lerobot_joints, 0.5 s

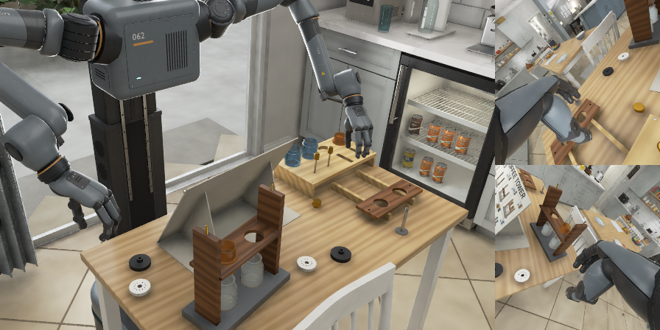R joints 87 118 -111 129 109 -29 -27, 440 -377 292, 0 0 -100, 78 62 0, 41, tips 17 18 124, 26 75 125, 6 76 125, -15 76 121. L joints 45 105 -100 103 38 19 43, 457 492 188, 13 -6 -99, -90 41 -14, 68, tips 17 -5 123, 27 -89 125, 6 -89 125, -13 -40 66. Torso joints 736. Base. Camera 1259 -703 937, -64 58 -51, 66 75 3
{"right_j1.pos": 87.2, "right_j2.pos": 118.2, "right_j3.pos": -110.9, "right_j4.pos": 129.3, "right_j5.pos": 109.1, "right_j6.pos": -28.7, "right_j7.pos": -27.1, "right_grip.pos": 43, "right_thumb_x.pos": 17.0, "right_thumb_y.pos": 17.7, "right_thumb_z.pos": 123.7, "right_index_x.pos": 26.1, "right_index_y.pos": 75.4, "right_index_z.pos": 124.6, "right_middle_x.pos": 5.6, "right_middle_y.pos": 75.7, "right_middle_z.pos": 124.8, "right_ring_x.pos": -15.2, "right_ring_y.pos": 76.0, "right_ring_z.pos": 120.9, "left_j1.pos": 44.6, "left_j2.pos": 105.1, "left_j3.pos": -100.0, "left_j4.pos": 102.7, "left_j5.pos": 37.9, "left_j6.pos": 18.9, "left_j7.pos": 42.8, "left_grip.pos": 71, "left_thumb_x.pos": 16.5, "left_thumb_y.pos": -4.6, "left_thumb_z.pos": 123.4, "left_index_x.pos": 27.4, "left_index_y.pos": -89.1, "left_index_z.pos": 124.7, "left_middle_x.pos": 5.6, "left_middle_y.pos": -89.2, "left_middle_z.pos": 124.8, "left_ring_x.pos": -13.1, "left_ring_y.pos": -40.1, "left_ring_z.pos": 66.5, "t1.pos": 736.1, "forward.pos": 0.0, "left.pos": 0.0, "turn_left.pos": 0.0}

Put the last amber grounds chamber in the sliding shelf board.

{"right_j1.pos": 87.2, "right_j2.pos": 118.2, "right_j3.pos": -110.9, "right_j4.pos": 129.3, "right_j5.pos": 109.0, "right_j6.pos": -28.7, "right_j7.pos": -27.1, "right_grip.pos": 44, "right_thumb_x.pos": 17.1, "right_thumb_y.pos": 17.6, "right_thumb_z.pos": 123.5, "right_index_x.pos": 25.9, "right_index_y.pos": 75.3, "right_index_z.pos": 124.6, "right_middle_x.pos": 5.6, "right_middle_y.pos": 75.7, "right_middle_z.pos": 124.7, "right_ring_x.pos": -15.1, "right_ring_y.pos": 76.2, "right_ring_z.pos": 120.9, "left_j1.pos": 39.6, "left_j2.pos": 105.2, "left_j3.pos": -103.9, "left_j4.pos": 86.5, "left_j5.pos": 30.1, "left_j6.pos": 36.1, "left_j7.pos": 49.3, "left_grip.pos": 71, "left_thumb_x.pos": 16.6, "left_thumb_y.pos": -4.6, "left_thumb_z.pos": 123.5, "left_index_x.pos": 27.5, "left_index_y.pos": -89.5, "left_index_z.pos": 124.6, "left_middle_x.pos": 5.6, "left_middle_y.pos": -89.7, "left_middle_z.pos": 124.8, "left_ring_x.pos": -13.3, "left_ring_y.pos": -40.0, "left_ring_z.pos": 65.8, "t1.pos": 736.1, "forward.pos": 0.0, "left.pos": 0.0, "turn_left.pos": 0.0}
